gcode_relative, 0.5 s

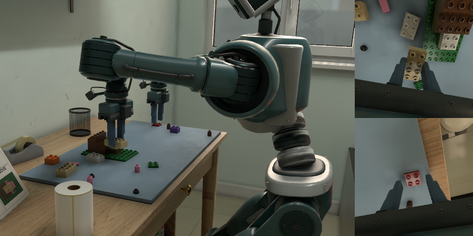R 499 -393 41, 1 0 -100, -7 -100 0, 48. L 434 91 86, 0 0 -100, -17 -98 0, 31. Base. Camera -134 1160 449, 32 -92 -23, -94 -34 4

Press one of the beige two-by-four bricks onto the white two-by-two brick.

T2 G91 G1 X46.7 Y-61.5 Z6.2 A0.1 B-0.1 C8.3 S0.0
